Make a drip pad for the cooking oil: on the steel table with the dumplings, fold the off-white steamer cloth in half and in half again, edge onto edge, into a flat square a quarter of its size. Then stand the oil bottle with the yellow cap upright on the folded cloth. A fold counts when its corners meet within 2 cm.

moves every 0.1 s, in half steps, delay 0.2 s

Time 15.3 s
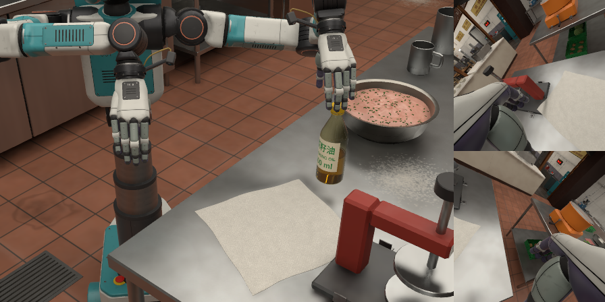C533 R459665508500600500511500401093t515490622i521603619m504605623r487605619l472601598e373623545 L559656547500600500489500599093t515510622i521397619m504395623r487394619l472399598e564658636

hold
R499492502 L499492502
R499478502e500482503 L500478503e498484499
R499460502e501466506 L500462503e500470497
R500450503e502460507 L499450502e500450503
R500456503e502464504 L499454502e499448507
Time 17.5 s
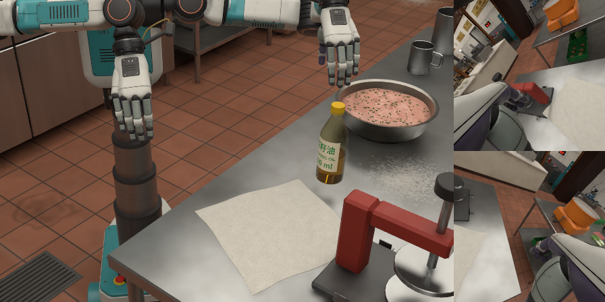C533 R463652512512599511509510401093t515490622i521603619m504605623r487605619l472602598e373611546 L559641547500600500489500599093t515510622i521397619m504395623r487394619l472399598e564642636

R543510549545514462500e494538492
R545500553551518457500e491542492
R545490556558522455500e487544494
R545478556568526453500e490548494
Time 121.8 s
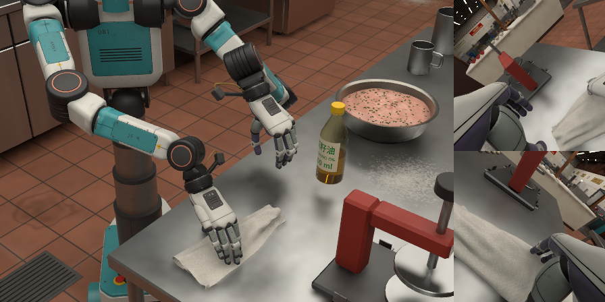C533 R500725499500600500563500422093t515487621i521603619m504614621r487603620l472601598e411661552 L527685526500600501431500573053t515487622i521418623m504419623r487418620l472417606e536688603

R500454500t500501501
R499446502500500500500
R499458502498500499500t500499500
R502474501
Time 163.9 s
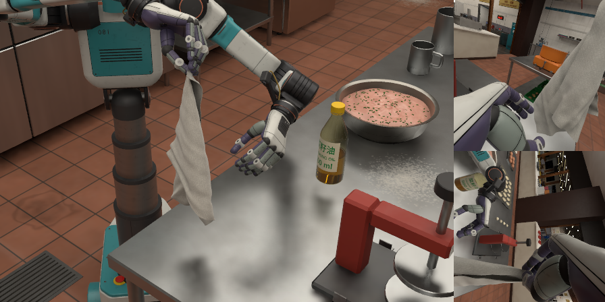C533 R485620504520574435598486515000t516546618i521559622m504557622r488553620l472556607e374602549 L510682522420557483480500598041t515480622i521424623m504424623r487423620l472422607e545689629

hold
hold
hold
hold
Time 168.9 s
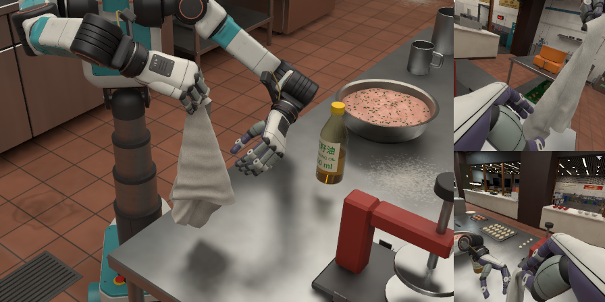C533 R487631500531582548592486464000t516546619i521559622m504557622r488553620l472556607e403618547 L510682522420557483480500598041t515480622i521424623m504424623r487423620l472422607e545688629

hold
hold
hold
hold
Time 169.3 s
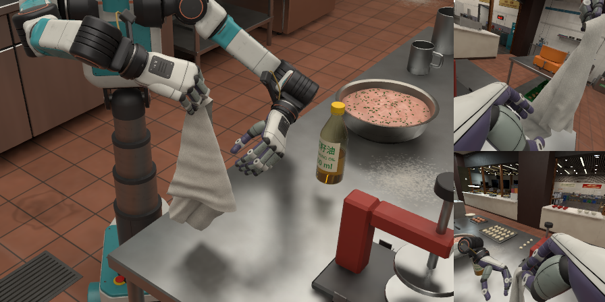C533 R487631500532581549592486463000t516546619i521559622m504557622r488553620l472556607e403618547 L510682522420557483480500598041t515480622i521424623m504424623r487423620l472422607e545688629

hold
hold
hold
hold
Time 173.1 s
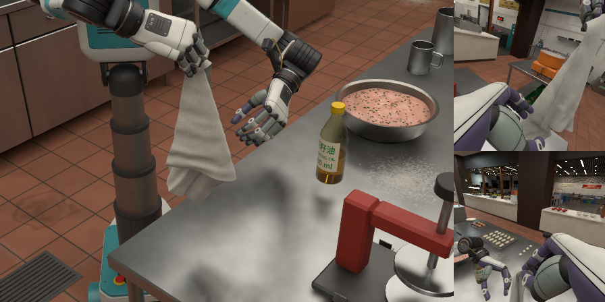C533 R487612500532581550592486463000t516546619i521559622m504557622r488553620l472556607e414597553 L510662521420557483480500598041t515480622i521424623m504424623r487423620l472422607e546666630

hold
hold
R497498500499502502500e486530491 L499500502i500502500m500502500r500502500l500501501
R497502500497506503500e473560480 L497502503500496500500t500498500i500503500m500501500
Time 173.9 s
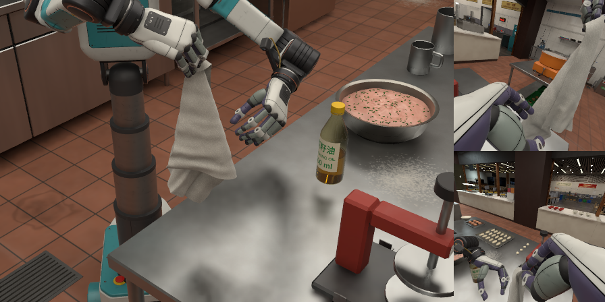C533 R487612500532583546590488459000t516546619i521559622m504557622r488553620l472556607e409607550 L509662522420557481477500597037t515478621i521427623m504426623r487425620l472423607e546666632

R491516505491532514500e446526486 L489508517500482500500
R492518506490536512500 L489512517500480500500
R493518505488536514500 L489512517500480500500
R495518503490536515500 L490510518500478500500
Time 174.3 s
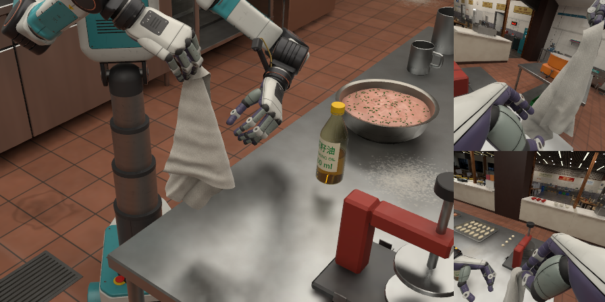C533 R486616500533588534580493441000t516546619i521559622m504557622r488553620l472556607e398616546 L508664525423557472465500594038t515479622i521426623m504426623r487425620l472423607e545668638

R495518503490538515500 L489512519500478500500
R493518505490538515500 L487512518500480500500
R493516502490536515500 L487510515500480500500
R496516502493538515500 L487512513500480500500
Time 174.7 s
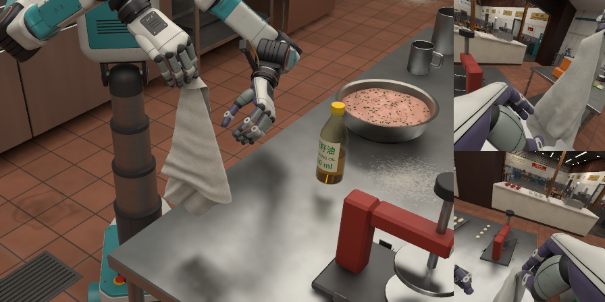C533 R484620500530594517561495421000t516546619i521559622m504557622r488553620l472556607e392619545 L506667528429557459450500587038t515479622i521426623m504426623r487425620l472423607e541673644

R497518503495538512500 L485512511500480500500
R497518503498538512500 L485512511500480500500
R497516500500538513500 L484512507501480498500
R497516500501540511500e530476504 L482512506501480498500
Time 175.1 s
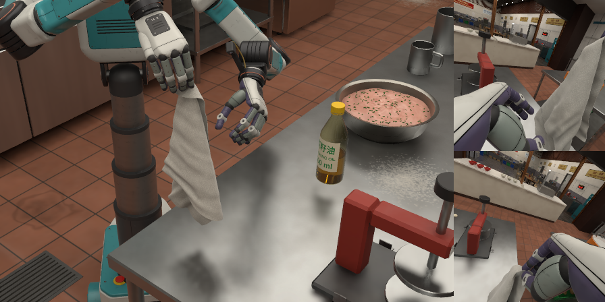C533 R483625500523597504536495407000t516546619i521559622m504557622r488553620l472556607e392617545 L503670531436557448437500578038t515479622i521426623m504426623r487425620l472423607e533680647

R499518502504540511500e526466506 L482512506500480500500
R499516502505540509500e530456507 L481512505500480500500
R498516499504540508500e531454510 L480510502500480500500e470516496
R500516500504540508500e535456514 L480510502500482500500e447526495
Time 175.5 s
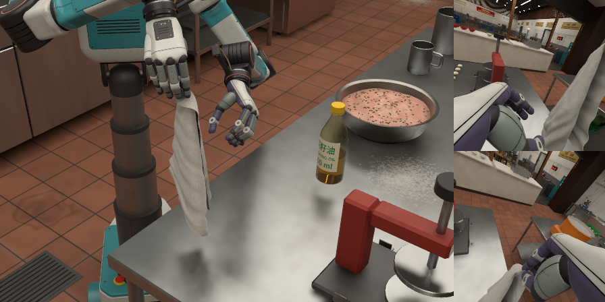C533 R482629500515599499506498400000t516546619i521559622m504557622r488553620l472556607e398613546 L500673532445558439426500567038t515479622i521426623m504426623r487425620l472423607e523688647

R500516500505540509500e543458517 L482512503500482500500e430534496
R497516500505538509500e547462521 L481512505500480500500e439528496
R497514500502536510500e549470523 L482510503500482500500e449520496
R500514500502532510500e550480524 L483510502500484500500e451516496
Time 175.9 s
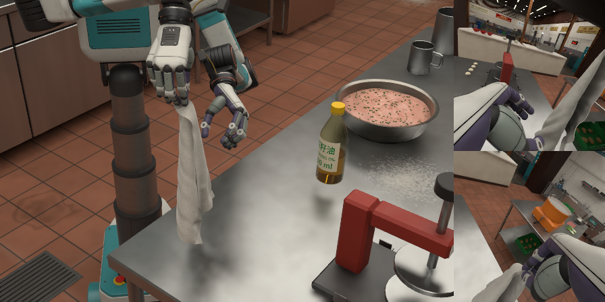C533 R482633499508600499475501403000t516546619i521559622m504557622r488553620l472556607e406603549 L496675532455557432417500555038t515479622i521426623m504426623r487425620l472423607e511694647

R500510500502528507500e543486523 L487508503500486500500
R500508500502522504500e536492519 L490506502500490500500
R500506500500514503500e524502512 L492502501500494500500
R500502500500508503500 L494502501500496500500
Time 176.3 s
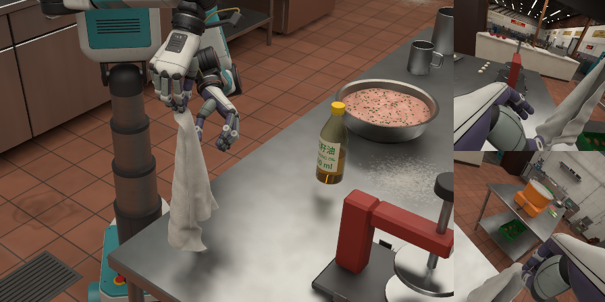C533 R481636499502600500451501413000t516546619i521559622m504557622r488553620l472556607e417598554 L493678532464557426410500544038t515479622i521426623m504426623r487425620l472423607e500698646

hold
hold
hold
hold
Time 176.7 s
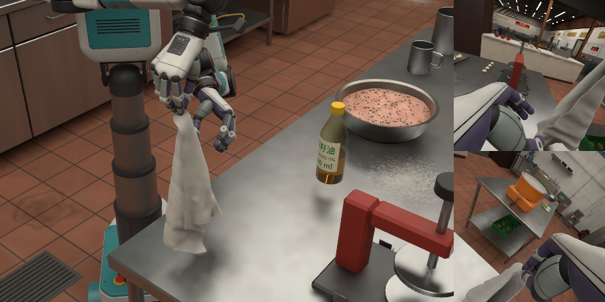C533 R481637499500600501445500417000t516546619i521559622m504557622r488553620l472556607e421598556 L492678532467557425409500541038t515479622i521426623m504426623r487425620l472423607e497699646

hold
L502498501
hold
hold
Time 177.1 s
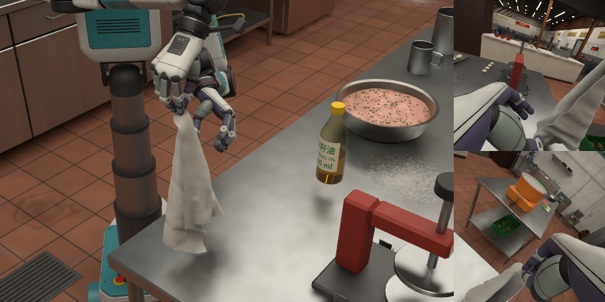C533 R481637499500600500445500417000t516546619i521559622m504557622r488553620l472556607e421598556 L492678532467557425409500541038t515479622i521426623m504426623r487425620l472423607e497699646

hold
hold
R499500502500502500500
hold
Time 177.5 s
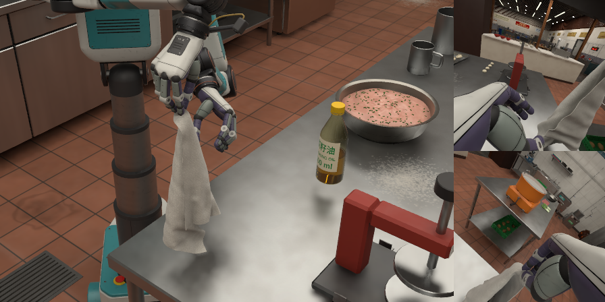C533 R481637499500600500445500416000t516546619i521559622m504557622r488553620l472556607e421598556 L492678532467557425409500541038t515479622i521426623m504426623r487425620l472423607e498699646

hold
R500498500
Lt500499500r500501500l500501500
L498502496t500496500i500504500m500504500r500504500l500504500
L494506492t500495499i500502500m500501500
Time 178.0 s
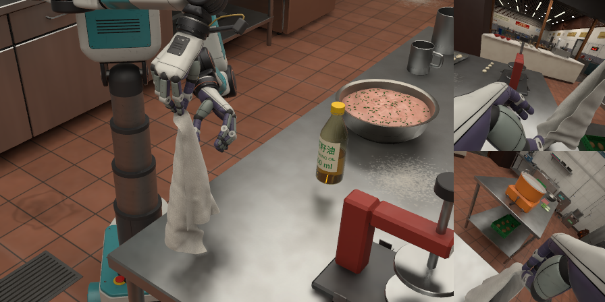C533 R481637499500600500444500417000t516546619i521559622m504557622r488553620l472556607e421598556 L492678532467557425409500541038t515479622i521426623m504426623r487425620l472423607e498699646

L489514485500498500500t500490497i500506499m500503499
L484522476t499500500i500501500m500501500
L479528469t500496500i500503500m500502500e494502482
L478530466t500504501i500498500m500500501e512498479
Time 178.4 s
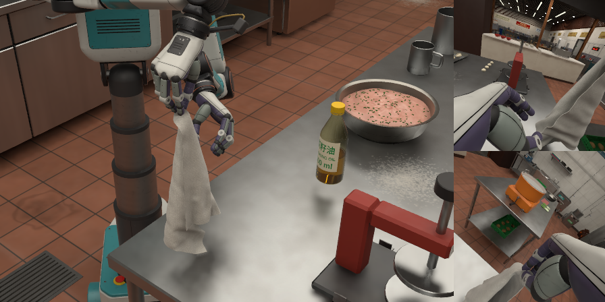C533 R481637499500600500444500417000t516546619i521559622m504557622r488553620l472556607e421598556 L491681530467557425408500540027t515472621i521430623m504429622r487429620l472427607e496699645

L483526470t500499500i500501500m500501500e509498479
L485524474t500503501i500499500l501501500e497500482
L486520476e490502484
L488518477e487502484
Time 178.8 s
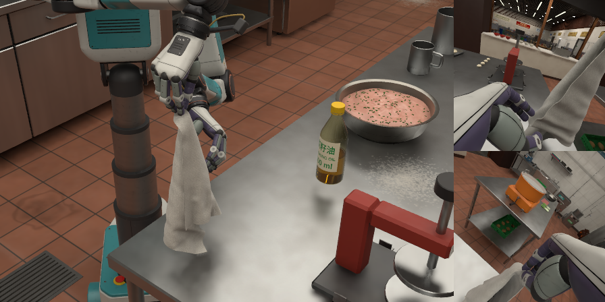C533 R481637499500600500444500417000t516546619i521559622m504557622r488553620l472556607e421598556 L486687523467558425408500540028t515473621i521430623m504430623r487429620l472427607e496699640

L490516478e494500485
L491514480e506498484
L493512484m500499500e513496485
L495508491e515496489
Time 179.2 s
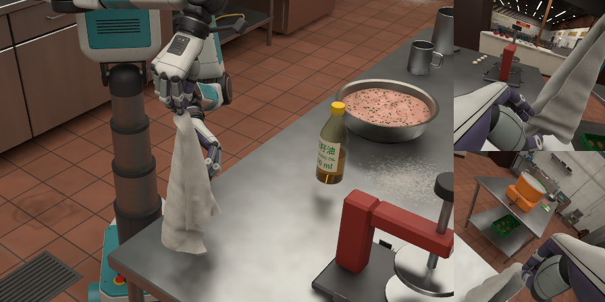C533 R481637499500600500444500417000t516546619i521559622m504557622r488553620l472556607e421598556 L484691517467557425408500540030t515475622i521430623m504430623r487429620l473428607e494700637

L497502495e511496493
L498502499e505498497
Le503500500
hold
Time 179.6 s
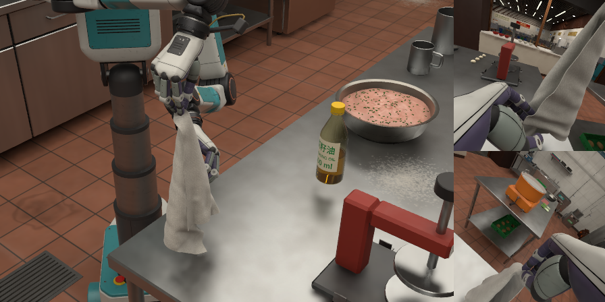C533 R481637499500600500444500417000t516546619i521559622m504557622r488553620l472556607e421598556 L483693515467557425408500540030t515475622i521430623m504429623r487429620l473428607e496699634

hold
hold
hold
hold
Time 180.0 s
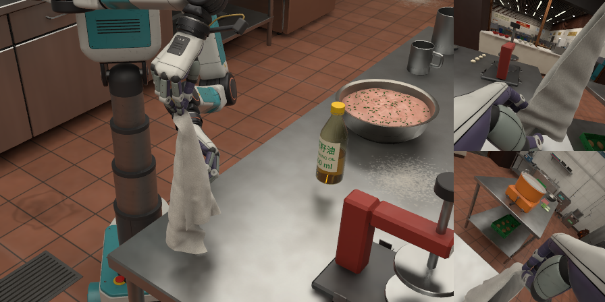C533 R481637499500600500444500417000t516546619i521559622m504557622r488553620l472556607e421598556 L483693515467557425408500540030t515475622i521430623m504429623r487429620l473428607e497699634

hold
L502498501t500498500i500499500r500501500l500503500
L503498500t500495500i500503500m500504500r500505500l500507500
L504500498t500494500m500505500r500505500
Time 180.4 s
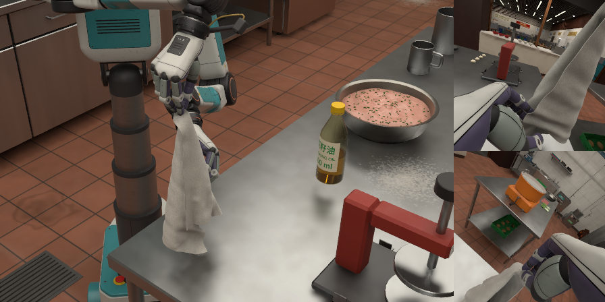C533 R481637499500600500444500417000t516546619i521559622m504557622r488553620l472556607e421598556 L483693515467557425408500540030t515475622i521430623m504429623r487429620l473428607e497699634

L507500498t500495500i500504500r500505500l500506500
Lt500495500i500504500m500505500r500505500
L504498498t500495500i500504500m500505500r500505500l500503500
L504498498t500495500i500504500m500505500r500505500l500503500
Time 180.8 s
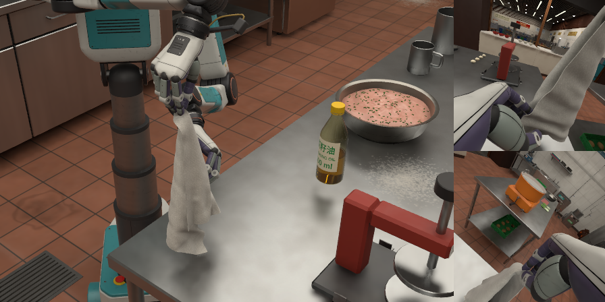C533 R481637499500600500444500417000t516546619i521559622m504557622r488553620l472556607e421598556 L484693515467557425408500540020t515469622i521433623m504434623r487435620l473436607e497699634

L504498498t500496499i500504499m500505500r500505500
L504500498t500495500i500504499m500505500r500505500l500503500
L504500498t500496500m500505500r500505500
Lt500496500m500505500r500506500l500503500
